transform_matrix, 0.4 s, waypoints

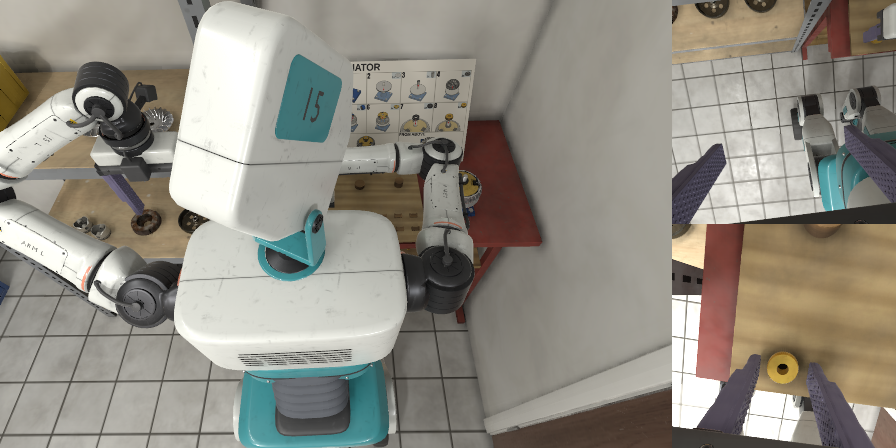R 357 -6 39, 0 0 -100, -2 -100 0, 51. L 231 240 331, 0 0 -100, 0 -100 0, 128. Base. Camera -215 -67 912, 55 0 -83, -4 -100 -2
right matrix: 1.000 -0.022 0.002 0.357 -0.022 -1.000 -0.005 -0.006 0.002 0.004 -1.000 0.039; gripper: 0.051
left matrix: 1.000 0.000 0.000 0.231 0.000 -1.000 0.000 0.240 0.000 0.000 -1.000 0.331; gripper: 0.128
base: 0.000 0.000 0.000

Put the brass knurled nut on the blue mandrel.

right matrix: 0.999 -0.035 0.006 0.357 -0.035 -0.999 -0.001 -0.006 0.006 0.001 -1.000 0.029
left matrix: 1.000 0.000 0.000 0.231 0.000 -1.000 0.000 0.241 0.000 0.000 -1.000 0.331
